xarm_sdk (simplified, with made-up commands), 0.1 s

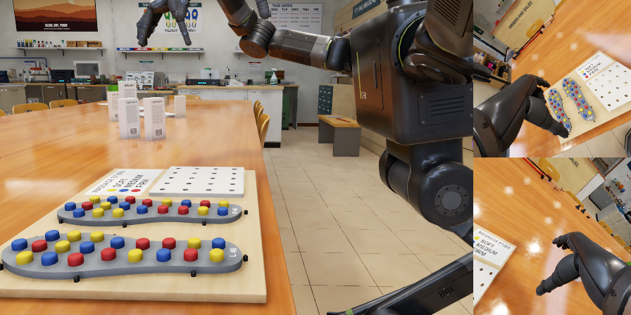R 582 -117 323, 0 0 -100, 100 0 0, 96, tips 15 -12 123, 21 106 124, 4 106 125, -13 107 122, -28 104 102. L 398 258 324, 0 0 -100, -100 0 0, 72, tips 15 12 123, 15 -106 123, 7 -43 74, -10 -40 66, -21 -39 60. Camera 346 770 230, 6 -97 -22, -100 -6 1
right.set_servo_cartesian([582.4, -117.3, 322.8, -179.9, 0.1, 90.0])
right.set_gripper_position(850)
right.move_thumb(14.9, -12.0, 123.1)
right.move_index(21.1, 105.6, 124.2)
right.move_middle(3.9, 106.2, 125.3)
right.move_ring(-12.6, 106.7, 121.6)
right.move_little(-28.2, 104.4, 102.2)
left.set_servo_cartesian([398.3, 258.0, 324.2, 180.0, 0.2, -90.0])
left.set_gripper_position(634)
left.move_thumb(15.3, 12.1, 123.1)
left.move_index(15.1, -105.8, 123.4)
left.move_middle(6.6, -43.2, 74.0)
left.move_ring(-9.7, -40.4, 65.9)
left.move_little(-21.3, -39.2, 59.8)

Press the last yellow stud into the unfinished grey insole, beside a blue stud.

finish()
